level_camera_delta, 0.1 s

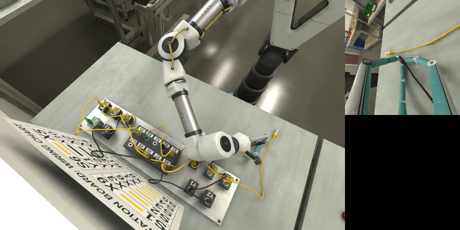R 340 673 211, 75 62 22, -59 79 -18, 22, tips 0 -22 199, 13 7 200, -14 8 199. Base. Camera 688, -2 89 46, 100 2 0

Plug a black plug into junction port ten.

R500501500500500500496t500500500i494502501m505500501 B500500500
